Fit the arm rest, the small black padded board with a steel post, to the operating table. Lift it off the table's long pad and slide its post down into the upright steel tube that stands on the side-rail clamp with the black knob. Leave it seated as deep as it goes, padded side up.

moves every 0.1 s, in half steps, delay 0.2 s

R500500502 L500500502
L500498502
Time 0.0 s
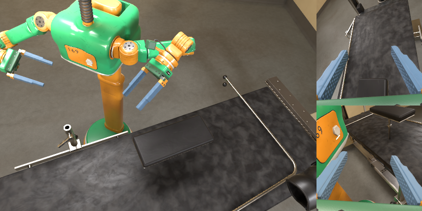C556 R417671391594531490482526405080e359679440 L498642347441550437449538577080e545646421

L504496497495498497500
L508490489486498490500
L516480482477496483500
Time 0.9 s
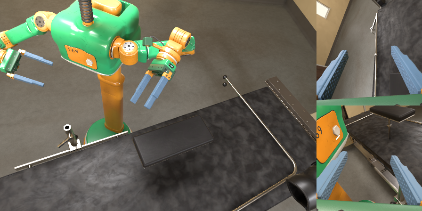C556 R417671391594531490482526405080e359679440 L506631337459538417461575553080e545644420

L549424473442484436500
L547426479443480427500
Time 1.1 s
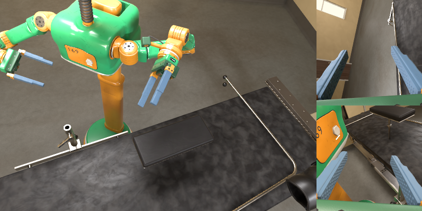C556 R417671391594531490482526405080e359679440 L511624333470527408476591534080e545644420

L544430484446478421500
L537436491449476414500e502510500
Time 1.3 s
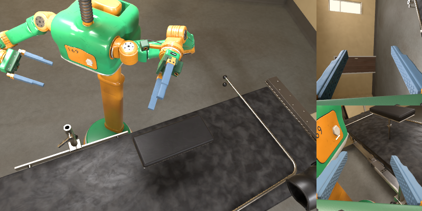C556 R417671391594531490482526405080e359679440 L516616330480513403498599514080e545644420

L528442496453474410500e503514495
L516450502454472406500e502514502
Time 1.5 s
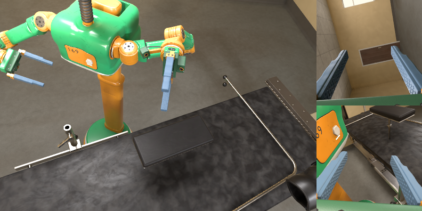C556 R417671391594531490482526405080e359679440 L520608328490499400529596496080e545644420

L505456505460470403500e502512502
L497464510464468402500e502514498
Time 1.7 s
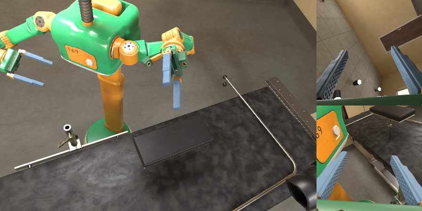C556 R417671391594531490482526405080e359679440 L523602327496483401560578485080e546645420

L495472511466464404500
L496478513468458408500
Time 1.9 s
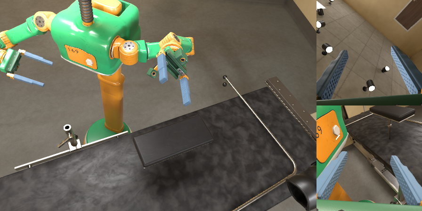C556 R417671391594531490482526405080e359679440 L523598328498470405586548483080e546647420

L500484512474454415500
L502486514474450421500
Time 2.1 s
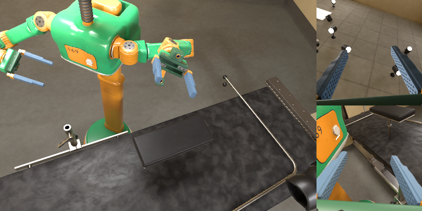C556 R417671391594531490482526405080e359679440 L522596328498459409599512492080e546649420

L502486516473448425500
L499488518472448429500e501506496
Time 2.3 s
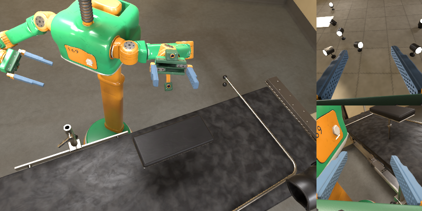C556 R417671391594531490482526405080e359679440 L522595329499450413598481510080e546650419

L497494519472448431500e499502496
L494504517474444431500
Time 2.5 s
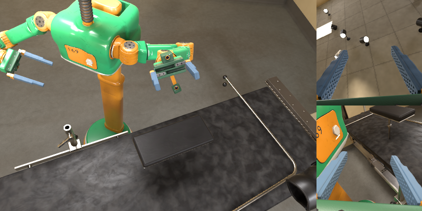C556 R417671391594531490482526405080e359679440 L522593331500441419585457531080e546651419

L499520510480438432500
L506542501486432429500e499484506
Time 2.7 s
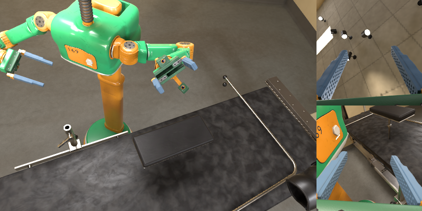C556 R417671391594531490482526405080e359679440 L521593332499435424569445547080e546651419

L517566493491426424500e497470510
L521584493496424420500e495460507
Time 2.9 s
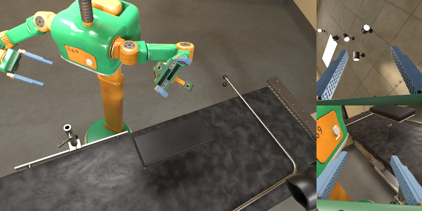C556 R417671391594531490482526405080e359679440 L522597333499428430532434568080e546650419

L516592500498430417500e494458503
L506592511500444417500e490454501
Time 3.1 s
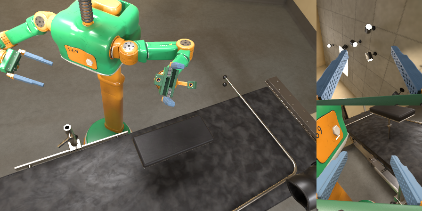C556 R417671391594531490482526405080e359679440 L523603332497427432503432573080e546648419

L495592521505458421500e488452500
R499500504 L490594528508468426500e488456498
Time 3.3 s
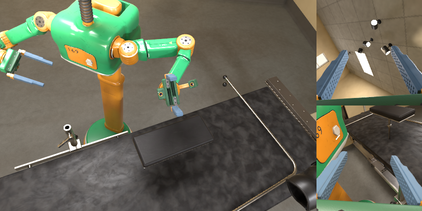C556 R417671391594531490482526405080e359679440 L525613331492428431463438569080e545644420

L493596533514476431500e486458498
L501598536521480438500e484456500
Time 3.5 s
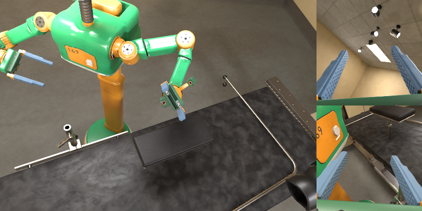C556 R417671391594531490482526405080e359679440 L525627334480434427431457558080e543636420

L514596540529478447500e480456503
L524590543532478455500e480460503
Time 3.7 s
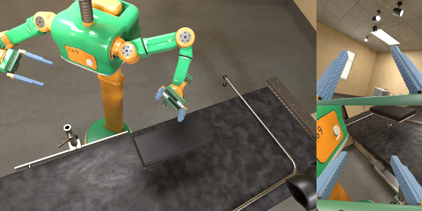C556 R417671391594531490482526405080e359679440 L524638338471445422418473550080e542632420

L530576542531478463500e480464503
L532560538528480472500e480470503
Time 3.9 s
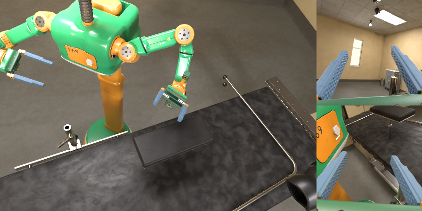C556 R417671391594531490482526405080e359679440 L526648343469460414410484540080e539627421

L527544532523482478500e482476505
L522534525518486483500e486480502
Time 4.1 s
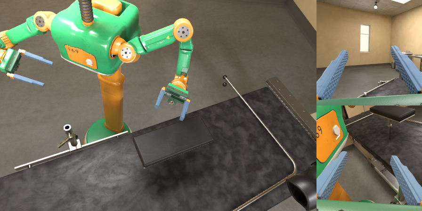C556 R417671391594531490482526405080e359679440 L530656348471474408405492532080e537624421

L519524519514488488500
L512514512509492493500
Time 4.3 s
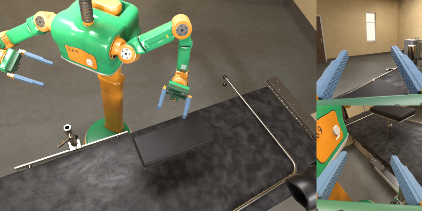C556 R417671391594531490482526405080e359680440 L532659351474481405404496527080e537623421

L505504505
hold
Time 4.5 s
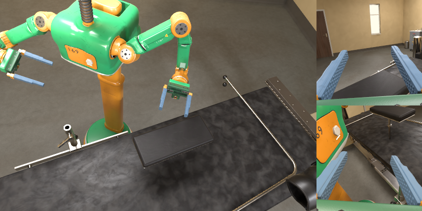C556 R417671391594531490482526405080e359680440 L534662353478488403403499522080e535621421

hold
hold
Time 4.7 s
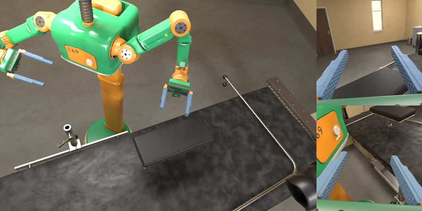C556 R417671391594531490482526405080e359680440 L535663353479490403402500521080e535621421

L492508511504504501480e502496486
L483520521510508501500e502494471
L476534532516510502500e502496461
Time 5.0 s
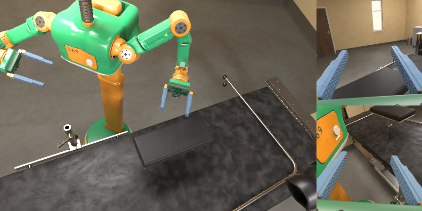C556 R417671391594531490482526405080e359679440 L535663353479490403402500521080e535620420

L471544539521512505500e503500463
L468556543527512506500
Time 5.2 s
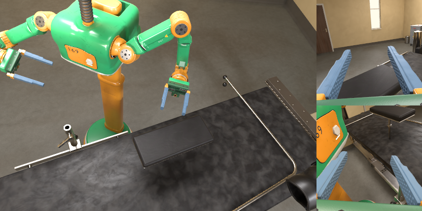C556 R417671391594531490482526405080e359679440 L533666356476494403403499525060e535620416

L468566545533512503500
L474578542537508503500
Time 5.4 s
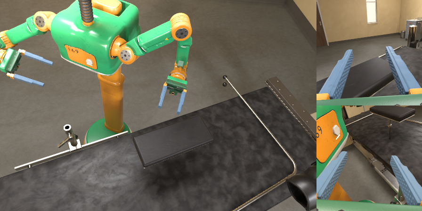C556 R417671391594531490482526405080e359679440 L530669360473500404404495527060e535620415

L481588537538502501500
L490600530536498495500
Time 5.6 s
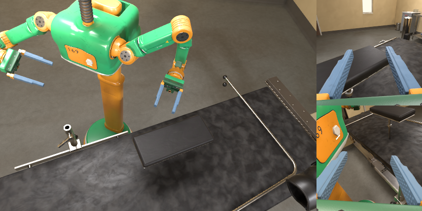C556 R417671391594531490482526405080e359679440 L526678366469514406405489530060e537622412

L499606522533494491500
L513604504527486488500
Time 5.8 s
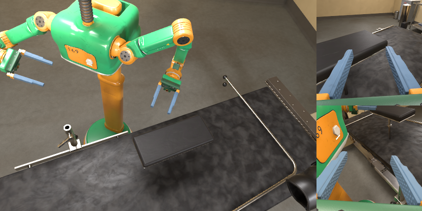C556 R417671391594531490482526405080e359679440 L525688369469526409405486528060e539625410

L526596484518478485500e522562473
L536574469506472485500e518564459
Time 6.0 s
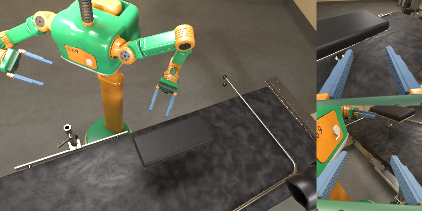C556 R417671391594531490482526405080e359679440 L525699371473536411404486524060e542631409

L545548459498468486500e510556460
L545526461492468489500e504544473
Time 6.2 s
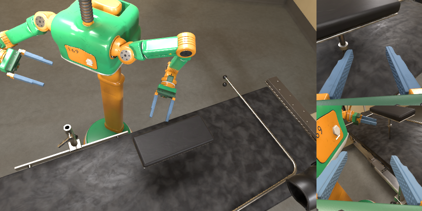C556 R417671391594531490482526405080e359679440 L527707369480540411402489518060e543635407

L540510468490472489500e501530480
L531500477491478491500e500518486
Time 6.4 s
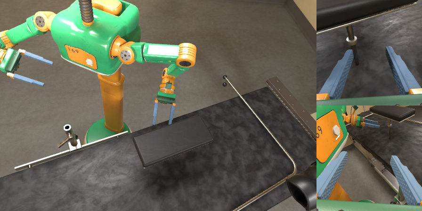C556 R417671391594531490482526405080e359679440 L532713364491539408400494507060e544642402

L522496487493484495500e498512488
L513496494e499502496
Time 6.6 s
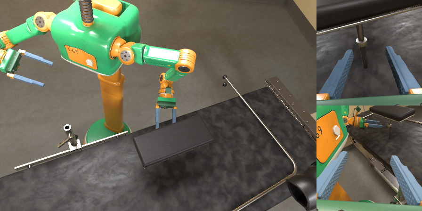C556 R417671391594531490482526405080e359679440 L536714360502536407400498497060e545646400

hold
hold
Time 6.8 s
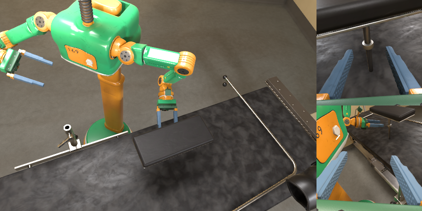C556 R417671391594531490482526405080e359679440 L539714358509533406400500491060e544647399

hold
hold
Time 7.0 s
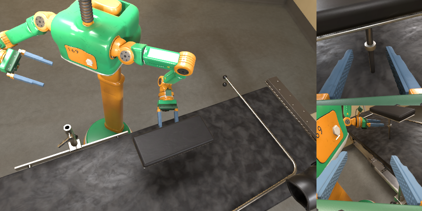C556 R417671391594531490482526405080e359679440 L539714358509533406400500490060e544647399

hold
L498498502
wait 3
L499494494496500499484
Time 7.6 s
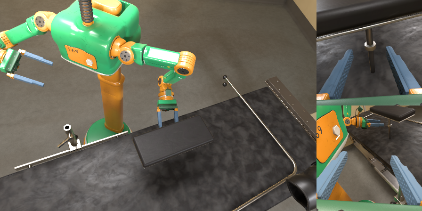C556 R417671391594531490482526405080e359679440 L539714358509533406400500490060e544647399

L501488482490500499500
L502482469484500498500
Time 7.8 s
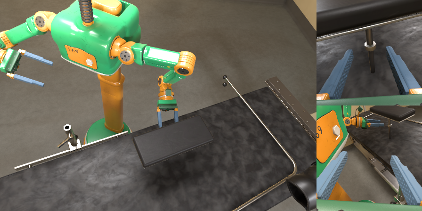C556 R417671391594531490482526405080e359679440 L539713357509532406400500490045e544647399

L501478462479500497500
L502478457475500497500
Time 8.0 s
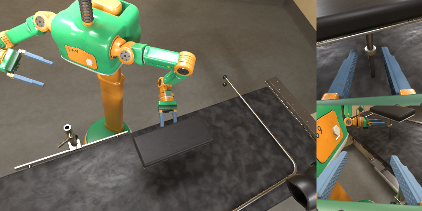C556 R417671391594531490482526405080e359679440 L539711354509527404400500490044e544648398

L504478455471500498500
L504484457473500498500
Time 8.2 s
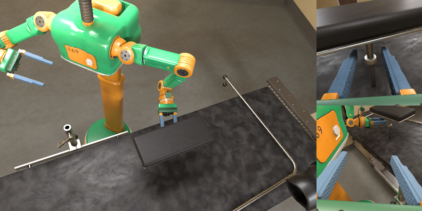C556 R417671391594531490482526405080e359679440 L540709349510518402400500490044e544650397

L504488461477498497500
L502492469486498498500
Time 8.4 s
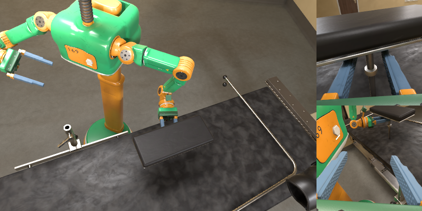C556 R417671391594531490482526405080e359679440 L540708345509510401400500491044e544652397

L501496482492498499500
L501498494
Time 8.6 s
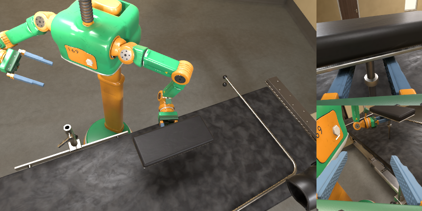C556 R417671391594531490482526405080e359679440 L541707340510502401400500490044e543656394

hold
hold
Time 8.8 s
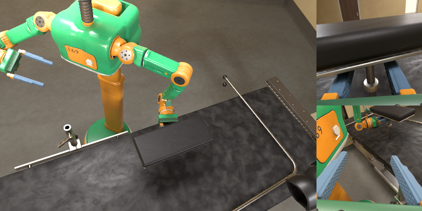C556 R417671391594531490482526405080e359679440 L541707338510500401401500490044e543657394

L498500502
R497500505 L498500502500500500460
R487500510 L500500502500500500460
